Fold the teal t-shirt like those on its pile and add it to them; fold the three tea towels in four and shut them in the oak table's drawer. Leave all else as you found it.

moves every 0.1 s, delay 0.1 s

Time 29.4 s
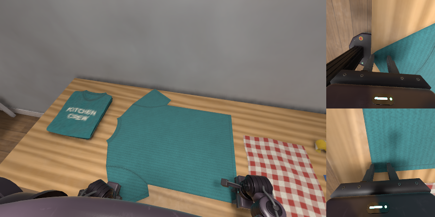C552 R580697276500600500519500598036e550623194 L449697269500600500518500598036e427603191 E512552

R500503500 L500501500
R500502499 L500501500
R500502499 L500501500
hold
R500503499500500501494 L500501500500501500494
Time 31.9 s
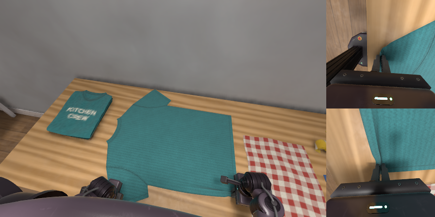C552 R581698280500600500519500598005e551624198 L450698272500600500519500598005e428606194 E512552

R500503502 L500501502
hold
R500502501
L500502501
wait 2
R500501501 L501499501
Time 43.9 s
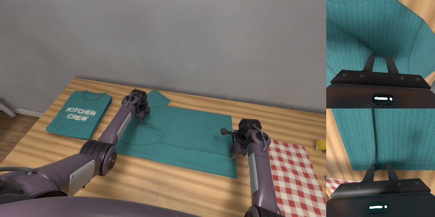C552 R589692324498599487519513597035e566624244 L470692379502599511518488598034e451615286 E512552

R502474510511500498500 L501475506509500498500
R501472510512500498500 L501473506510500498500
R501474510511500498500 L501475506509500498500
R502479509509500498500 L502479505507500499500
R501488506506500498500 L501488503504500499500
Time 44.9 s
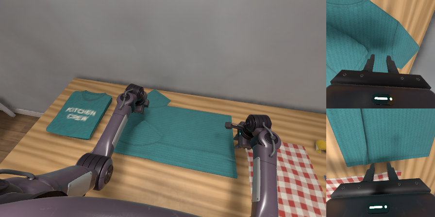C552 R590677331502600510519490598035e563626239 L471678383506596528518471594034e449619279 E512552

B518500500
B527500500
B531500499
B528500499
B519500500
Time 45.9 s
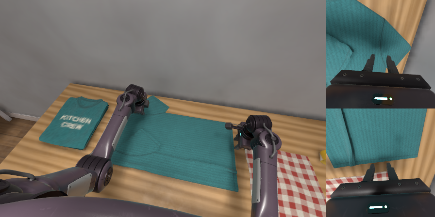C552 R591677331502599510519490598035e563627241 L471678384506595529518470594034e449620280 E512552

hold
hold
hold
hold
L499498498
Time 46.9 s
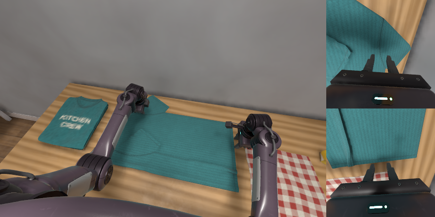C552 R590675331502600509519490598035e562626239 L471676383506596529518471594034e449619278 E512552

Re499512505 Le502512502
Re498514506 Le502514503
Re498516506 Le502515503
R500498499e498517507 L500498499e502517504
Re498518508 Le503518504
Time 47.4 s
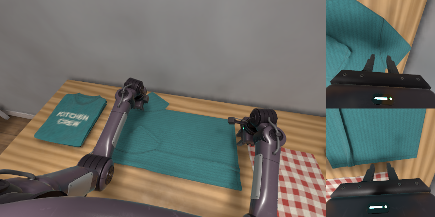C552 R590667331502600510519490598035e561625241 L471668383506596529518471594034e450618278 E512552

Re498518508 Le503518504
Re498518508 Le503517505
Re499518508 Le504517505
R500500499e499518509 Le504517505
Re499516509 Le503516506
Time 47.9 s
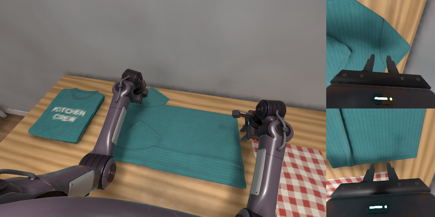C552 R591655331502600510519490598035e559625245 L471655383506596529518471594034e452619279 E512552

Re500514508 L499500499e503514506
Re500512507 Le503511505
R499500499e500510507 Le502509505
Re501508506 L500499499e502507505
R500500499 L500500499e501505504
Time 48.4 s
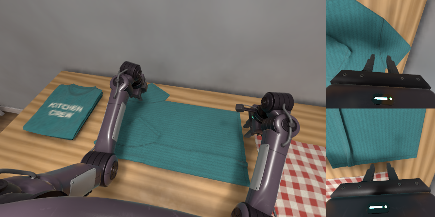C552 R590647331502600510519490598035e558624247 L471648383506596529518471594034e453617281 E512552

Le501502503
hold
hold
R500500500500502500500 L500500500500498499500
R500500502501504501500 L500500501501496498500
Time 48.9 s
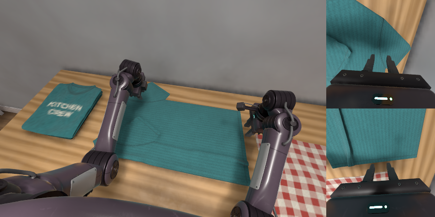C552 R591646331502600509519490598035e558624248 L471647383506596529517471594034e453618281 E512552

R500500506502507501500 L500500503502494497500
R500500508502510501500 L500500504502491495500
R500500510502513502500 L501500506502488494500
R500500512503515503500 L501501508502487493500
R501501513503515502500 L501501509503486493500
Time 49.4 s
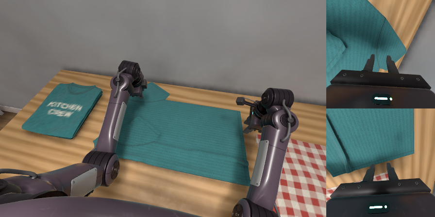C552 R591646336501599512537488592035e560623249 L472647386509594533499467594034e454618281 E512552

R501502512503515502500 L501501509503486493500
R501501512504515502500 L501501510503486493500
R501502513504515502497 L501501511503486492500
R501502513503515502497 L502502510503486492500
R501503513503515503500 L502502511503486493497
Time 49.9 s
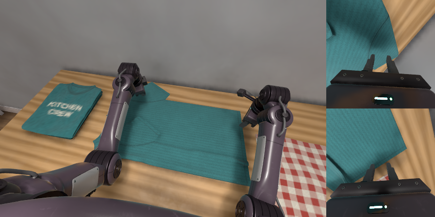C552 R591648344502598518565485574035e563622252 L472649393512590542465465587034e456617281 E512552

R502503513503515503500 L502502511502487493500
R501503512503515502500 L502502511502487493500
R501503512503515502500 L502502512503486493500
R502503513504515502500 L502503512503486493500
R502503513504515502500 L502503512503486493500
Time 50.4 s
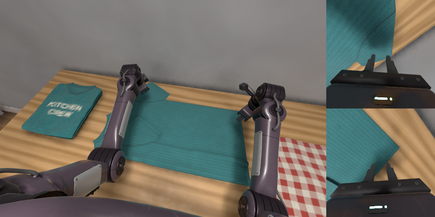C552 R592650351502597523583485554032e564621254 L473650399512587548442467574031e458616283 E512552

R502504513503515502500 L502503513503486493500
R502504513503515502500 L502503513503486493500
R502504513503515503500 L502503513503486492500
R503505513503515504500 L503504514502487491500
R502506513504514504500 L503506514501488491500
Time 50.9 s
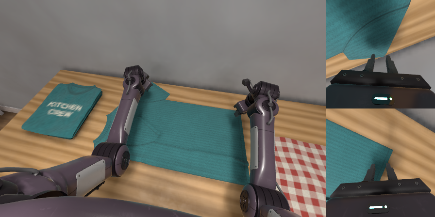C552 R593653359505596527596488526032e565619258 L475653407511582556420474554031e462613286 E512552

R502507513504514504500 L503506515501488491500
R502508513503515504500 L503508515501487491500
R502508514503515504500 L503509516501487490500
R502509513503514504500 L503509517501488490500
R502508512503513503500 L503508515501489491500
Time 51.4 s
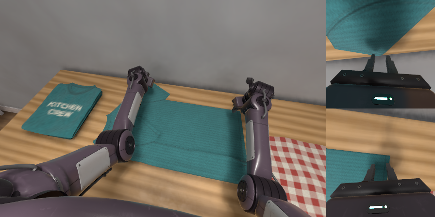C552 R595658368505595532600496495032e564615264 L477658418512579560405492530031e466604295 E512552

R502508510503512503500 L502507512500490493500
R501505506502508502500 L502504508500493495500
R501502503501504501500 L501501504501496497500
R500500501501502500500
hold
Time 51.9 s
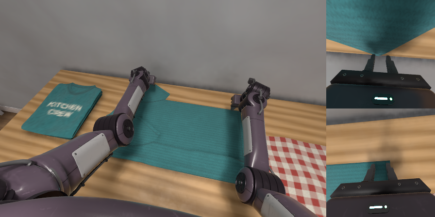C552 R596661372507594534598500481032e563612267 L478661423512578562402500519031e465597300 E512552

R500499498500500500500
hold
R500499499
hold
hold
L499497497
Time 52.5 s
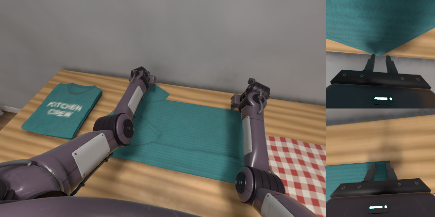C552 R596661372507594534598500481032e563612267 L478661423512578562402500519031e465597300 E512552

hold
hold
hold
R501504499 L500502498
R502508499 L501506498
R502508500 L502507498
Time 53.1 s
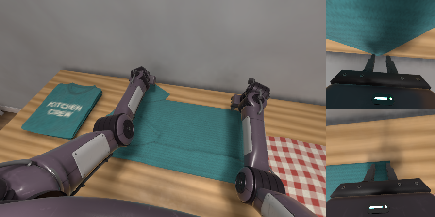C552 R596663372507594533598500481032e563612268 L478662423512578562402500519031e465597301 E512552

R502507500 L501506497
R502504499 L500502497
hold
R500499498501500500497 L499498497500500499497
hold
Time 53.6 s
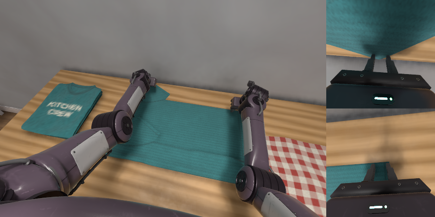C552 R597665372507594534598500481032e563612268 L479665423512578562402500519031e464596302 E512552

L499498497500500500500
R499499499500500500508
hold
hold
hold
hold
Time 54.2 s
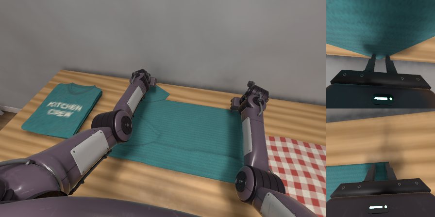C552 R597666372506594534598500481030e563612268 L479665423512578562402500519028e464596302 E512552

hold
R500500499 L499499498
R500501499
R500502500 L499499498
R500503500
R500503500 L500499498
